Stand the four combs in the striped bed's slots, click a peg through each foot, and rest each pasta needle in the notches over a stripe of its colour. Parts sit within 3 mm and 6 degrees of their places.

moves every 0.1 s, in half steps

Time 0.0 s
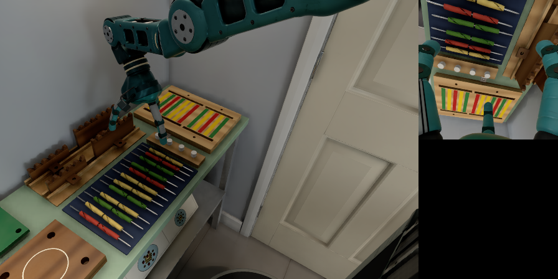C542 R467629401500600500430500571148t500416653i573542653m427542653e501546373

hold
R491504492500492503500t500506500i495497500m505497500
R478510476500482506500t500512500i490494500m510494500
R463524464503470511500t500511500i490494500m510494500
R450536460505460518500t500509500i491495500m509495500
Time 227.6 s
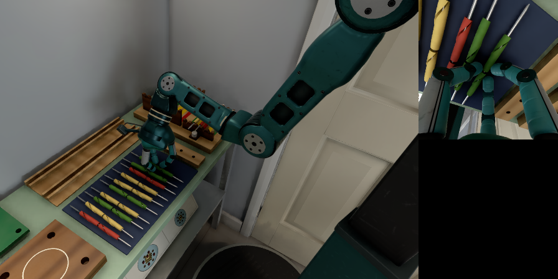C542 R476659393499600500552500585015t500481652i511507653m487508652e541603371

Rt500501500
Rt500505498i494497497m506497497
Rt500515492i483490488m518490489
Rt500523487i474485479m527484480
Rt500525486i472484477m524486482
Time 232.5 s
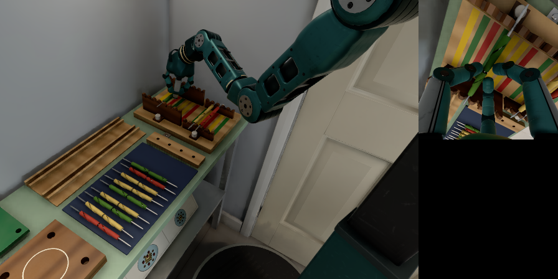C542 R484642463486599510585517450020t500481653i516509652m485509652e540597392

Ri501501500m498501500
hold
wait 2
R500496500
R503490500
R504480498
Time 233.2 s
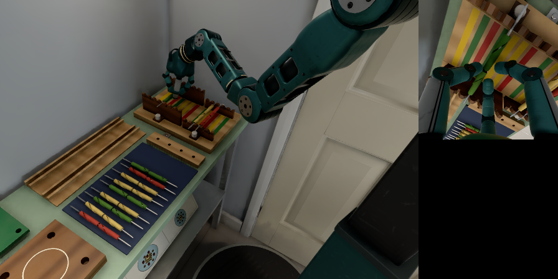C542 R484641463486599510585517450022t500481653i517510652m483510652e540597392

R502472497
R502466497
R502462497
R503474500
R502488501
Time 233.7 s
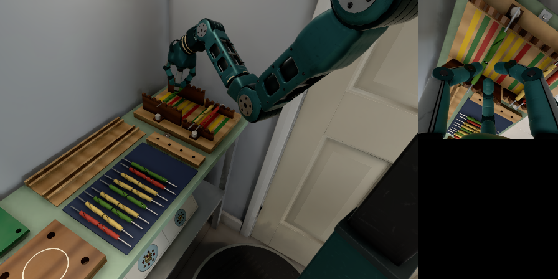C542 R485633462486598510585517450022t500481653i517510652m483510652e540596393

hold
hold
R494500475501488498500
R490500447502474497500
R486506422503462492500
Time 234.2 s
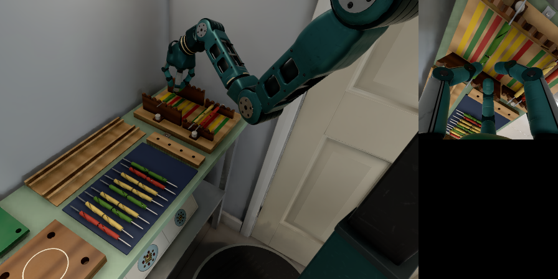C542 R484633457486599510589517458022t500481653i517510652m483510652e541597390

R484510412504452491500
R481514406503446490500
R482514408503442490500
R484516412500442490500
R484518415500440490500
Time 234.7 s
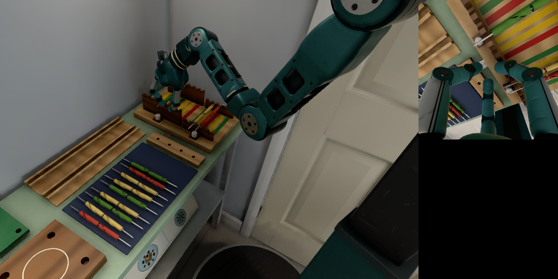C542 R480636434491599508600509503022t500481653i517510652m483510652e542601381

R484520415499440492500
R484522415499440492500
R484524415499442492500
R485526414496442492500
R486526412496442492500
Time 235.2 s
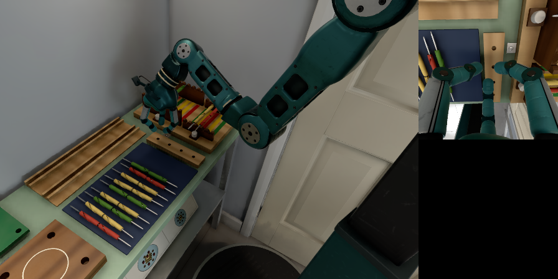C542 R476642412496600504585502553022t500481653i517510652m483510652e540602376

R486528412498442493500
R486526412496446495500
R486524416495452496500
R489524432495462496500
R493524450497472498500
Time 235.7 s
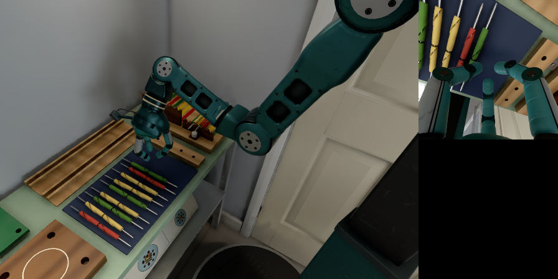C542 R473649391499600501553500585022t500481653i517510652m483510652e538603371

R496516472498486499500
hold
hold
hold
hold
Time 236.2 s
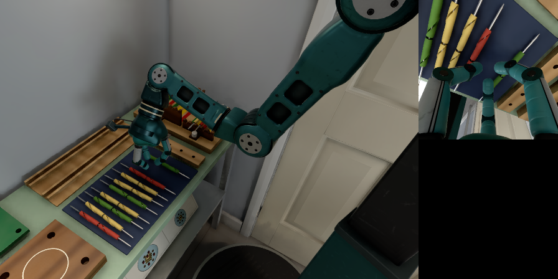C542 R472651387500600500548500588022t500481653i517510652m483510652e538603370

R510500513500504500500
R524498525500506500500
R533498533500506500500
R535498534500504500500
R528500529
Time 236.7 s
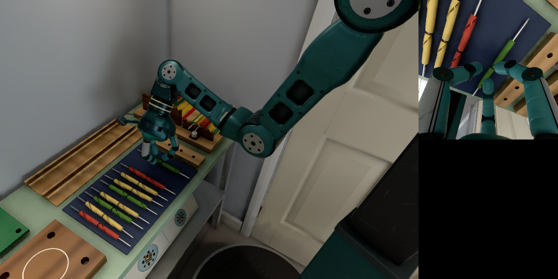C542 R477650392500600500551500586022t500481653i517510652m483510652e541603371

R520500520
R510500510
hold
hold
hold
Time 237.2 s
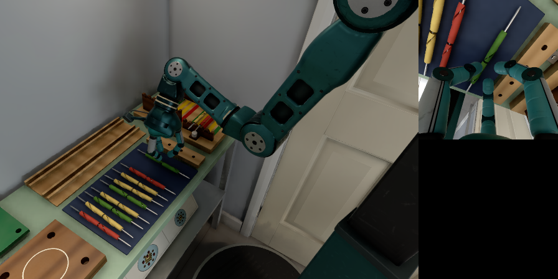C542 R481650396500600500551500586022t500481653i517510652m483510652e542603372

R503520500500502500500
R503540500
R503550500
R500540500
R500524500
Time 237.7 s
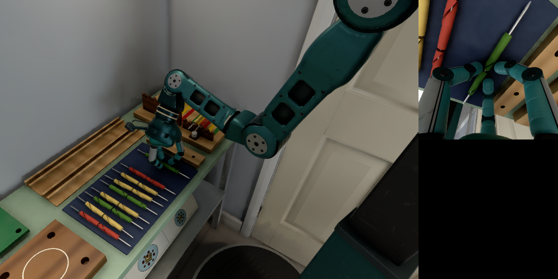C542 R481659396500600500552500585022t500481652i517510652m483510652e543604371

R500508500500500500500
hold
Rm500500501
Rt500502501i498499501m501499501
Rt500504500i497498500m503498500
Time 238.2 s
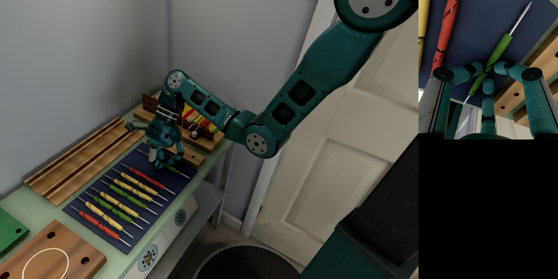C542 R481659396500600500552500585021t500482653i516509653m484509652e543604371

Rt500505500i496498500m504498500
Rt500501500i495497500m505497500
hold
Ri495497500m505497500
Ri494497499m505497499
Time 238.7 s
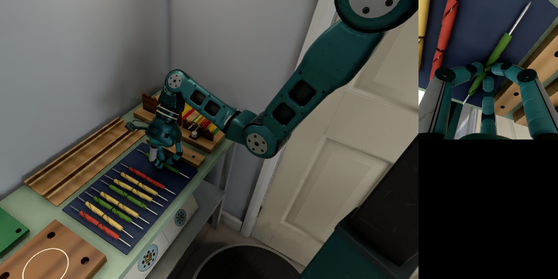C542 R481659396500600500552500585015t500482653i513507653m487508653e543604371

Ri494497499m506497499
Ri494497499m506497499
Ri494497499m506497499
Ri494497499m506497499
Ri494496499m506496499
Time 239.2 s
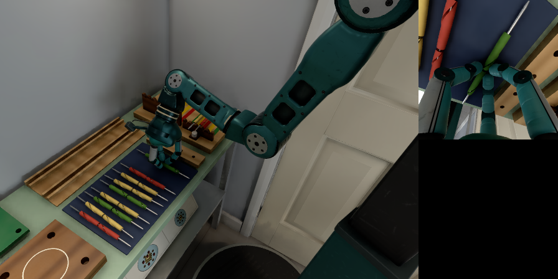C542 R481659396500600500552500585010t500480654i509505654m491505654e543604371

Rt500512495i487493492m512493492
Rt500522489i477487482m523487482
Rt500529483i470483473m530483473
hold
Rm528484476
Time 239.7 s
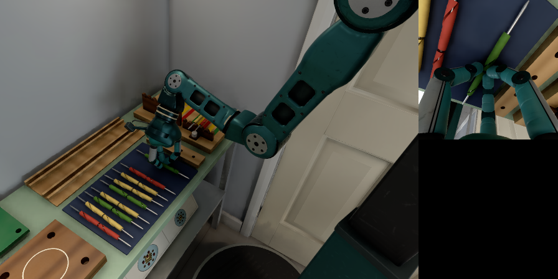C542 R481659396499600500552500585004t500482653i505503651m495503651e543604371

R502504501t500524487i476486481m524486481
R502500501t500520490i481489486m519489486
R500492500t500517492i485491489m515491489
R501482498t500512495i490494493m510494494
R501470498
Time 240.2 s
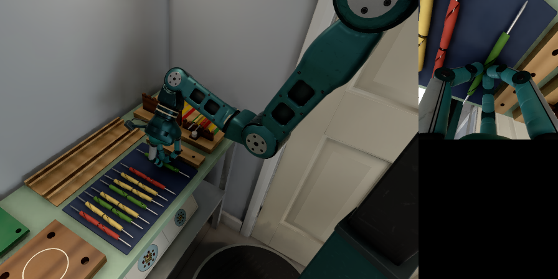C542 R481656396500600500552500585004t500482653i506503651m494503651e543604371

R503466500
R500476500
hold
hold
R500500500
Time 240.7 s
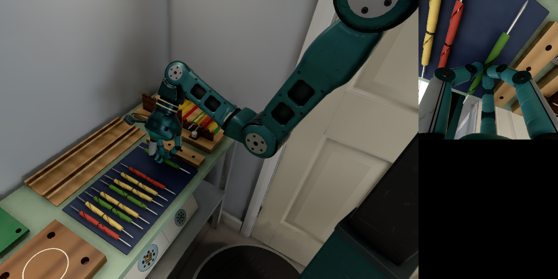C542 R481653396500600500552500585005t500482653i506503651m494504651e542604371

R502496501500502500500
R504478508500510500500
R510460517500520500500
R517446530502532501500
R525444544502544501500
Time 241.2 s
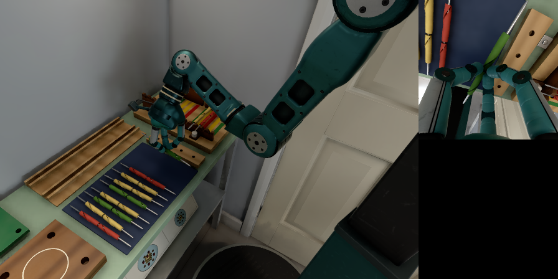C542 R483646399500600500563500578005t500482653i506503651m494504651e543604372

R529452555502552501500
R531464561502556501500
R532476564503556502500
R533484565503556502500
R535492564502556501500
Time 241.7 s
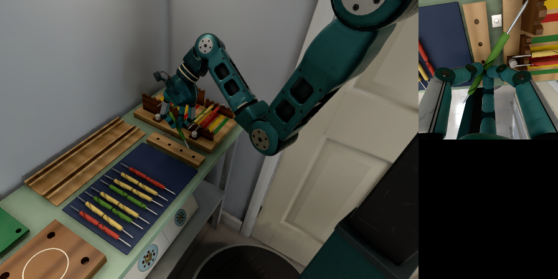C542 R492636416498600502594501535005t500482653i506503651m494504651e547604374

R534496561499558502500
R533500563499558502500
R532504564499558502500
R531508569497556500500
R531510571496556499500
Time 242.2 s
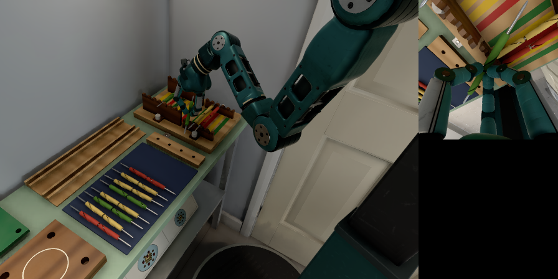C542 R500637433498600500599502485004t500482653i506503651m494504651e550604376

R531514576496554499500
R531520576496552499500
R526530565496544499500
R520538550498534499500
R510542527500518497500
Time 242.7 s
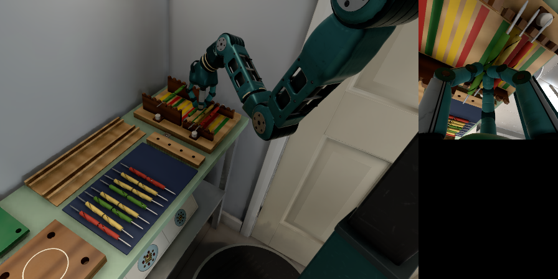C542 R506645449498600497585500448004t500482653i506503651m494504651e549602383

R503536510501506498500
R498522499
hold
hold
Rt500508496i493496496m507496496
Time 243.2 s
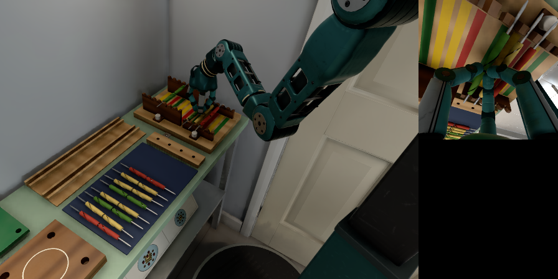C542 R506648449498600497585500447004t500482653i506503651m494504651e549602383

Rt500489499i505503501m496503501
Rt500492497
R500502500t500491497
Rt500496500i507504502m495503501
Rt500499502i509505504m494503502
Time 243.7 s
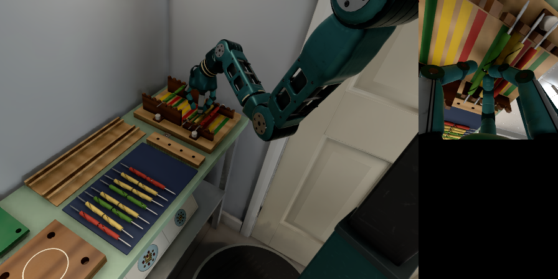C542 R506648449498600497585500448016t500472651i509505651m490505652e549602383

Rt500502503i511506505m493504503
Rm493504503
Ri510506505m494503504
Rm496502503
Ri508504504m499501502
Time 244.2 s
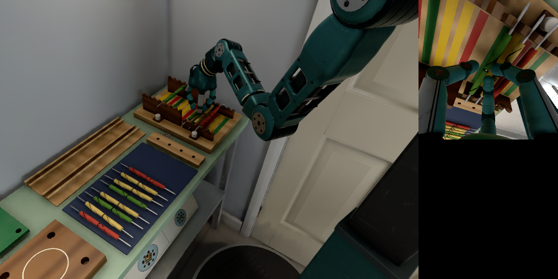C542 R506648450498600497585500448019t500475653i512507653m487507654e549602383

Ri506504504m501500501
Ri505503503m503498499
R504504498i504503502m504497497
R504502498i504502501m505497496
R504494498i503502500m505497496
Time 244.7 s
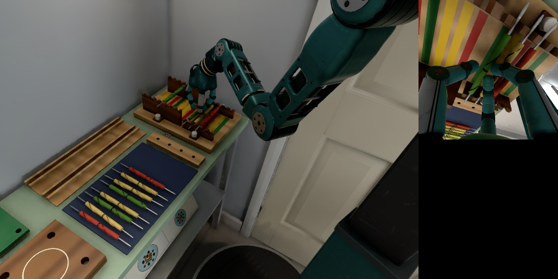C542 R506648450498600497585500448016t500475653i511506653m490506652e549602383

R504484498i503502500m505497496
R503474500i502501499m502499498
R502464501i499500499m498501501
R499460502t500501500i498499500m496502503
R497472500i498499500
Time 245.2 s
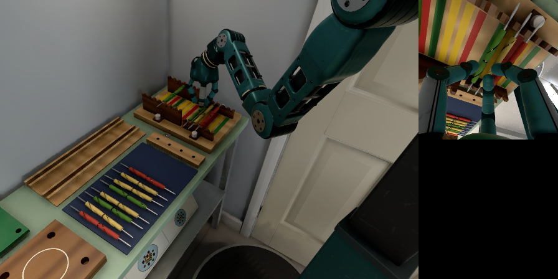C542 R507641450498600497585500447016t500475653i512507652m491505651e549602384

Rt500501500i498499500
hold
Rt500501500
R500500497500498500500t500505499i506503500m493504500
R491496478502488501500
R482492454502476501500
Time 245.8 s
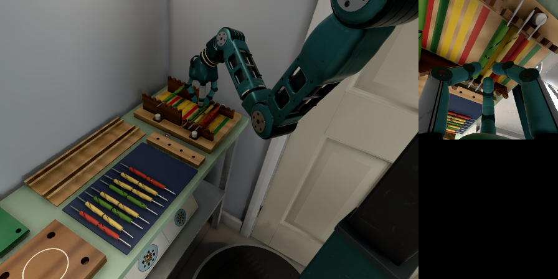C542 R506639448498600497587500450019t500479652i514508652m486508652e549602384

R473494430500462503500t500501500
R468498416502454504500
R463500409502446504500
R460500410503442502500
R458504416502440501500
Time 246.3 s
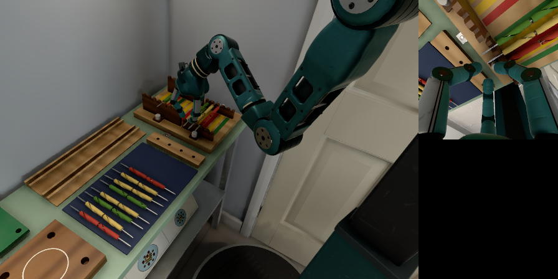C542 R496638425497600499600503495022t500480652i517510653m483510652e550605374

R457510420502440501500
R456516422500440500500
R455520423501442498500
R454524425501442498500
R451524423501440498500
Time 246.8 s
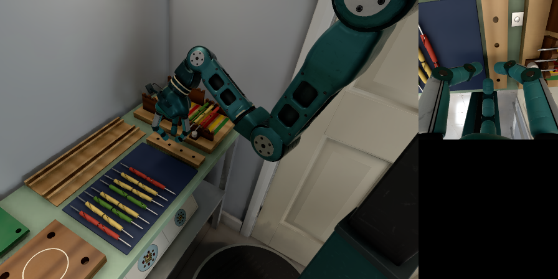C542 R485643405498600500589501546022t500480652i517510653m483510652e548605370

R450522420498440499500
R450520417500442497500
R454518418500446500500
R459518421500452500500
R470520437498464499500
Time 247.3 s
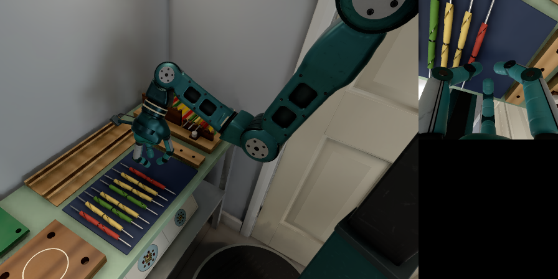C542 R474648385500600501558500582022t500480652i517510653m483510652e541604368

R478520456498474499500
R487514478499486502500
hold
hold
hold
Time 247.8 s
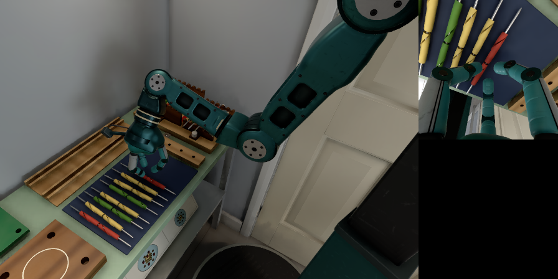C542 R471651381500600500550500586022t500480652i517510653m483510652e539603367

hold
R502518501
R503536502
R506546502
R503540502500498500500
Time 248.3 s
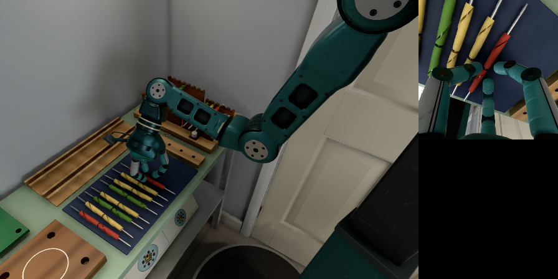C542 R472658381500600500550500586022t500480652i517510653m483510652e540604367

R502524501
hold
hold
Rt500502500i498499500m501499500
Rt500504500i496498500m503498500
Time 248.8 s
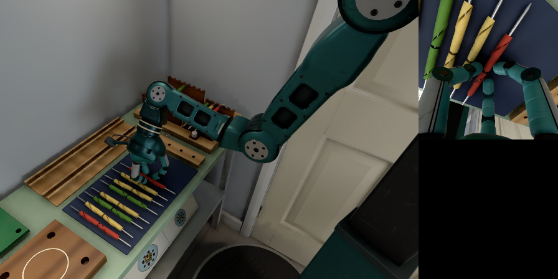C542 R472659381500600500550500587021t500481652i516509652m483510652e540604367

hold
Rt500499500i496498500m503498500
Ri496498500m504498500
Ri496497500m504498500
Ri501500500m504498500
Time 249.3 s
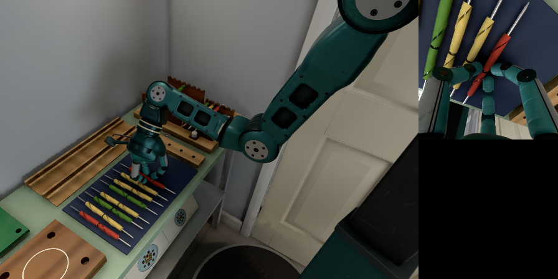C542 R472659381499600500550500587015t500481652i512507652m487507652e540604367

Ri501501500m504498500
Rm504498500
Rm504498500
Rm504498500
Rm505497500
hold
Rt500501500m505497500
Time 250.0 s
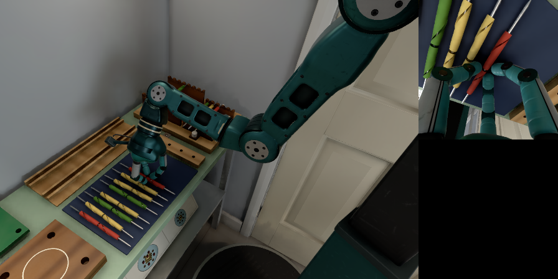C542 R472659381500600500550500587013t500479653i513507652m492505653e540604367

Rt500510496i489494494m511494493
Rt500520490i478487485m521488483
Rt500527485i471484478m529483474
R499502502i477487481
R499496502t500525486
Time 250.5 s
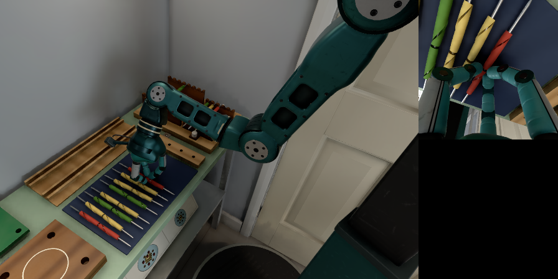C542 R472659381500600500550500587004t500481652i506503649m495503651e540604367

R499488502
R498480499
R498470499
R498464499
R497474500
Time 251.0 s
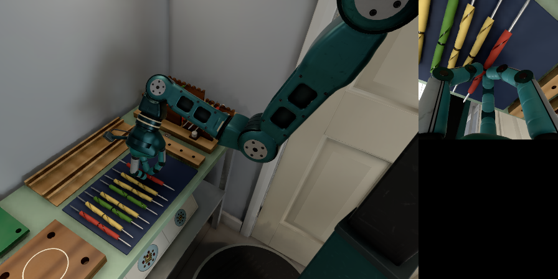C542 R472653381500600500550500587003t500482651i505503648m495503651e539604367

hold
R500500500
hold
R500496503500502500500
R502476511500508500500
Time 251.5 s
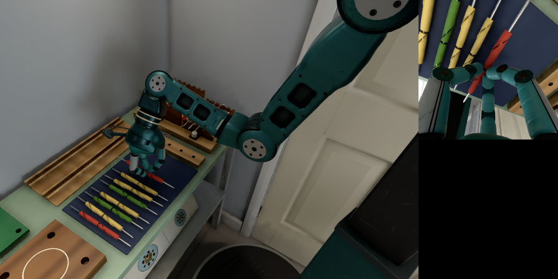C542 R471652381500600500550500587003t500482651i505503648m495503651e539603368

R502452527500518500500
R504430548500532500500
R505424566500544500500
R508434586500552500500
R511452598498556499500
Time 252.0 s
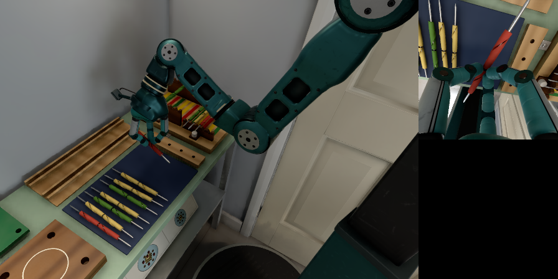C542 R473635397500600500577501564003t500482651i505503648m495503651e537602373

R510472606500558500500
R512488607500560500500
R510498606501558498500
R509500604501558498500
R507500603501558498500
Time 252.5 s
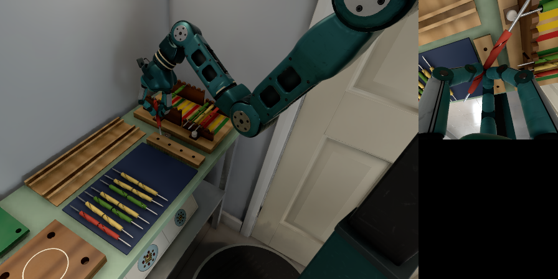C542 R475633424500600499599500517003t500482651i505503648m495503651e536599383

R507500603502558501500
R509498607502558501500
R511498611503558500500
R512502617501558498500
R510508616501554498500
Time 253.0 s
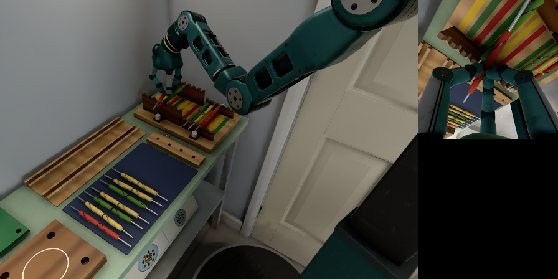C542 R478633453500600498594499466003t500482651i505503648m495503651e533593395

R508520596502544501500
R505532569502532501500
R502540537503516500500
R499538512503506500500
R497524498
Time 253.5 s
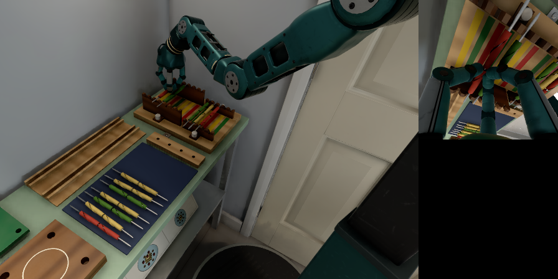C542 R479641465499600498585500448003t500482651i505503648m495503651e531587402

R498510496
hold
hold
hold
hold
hold
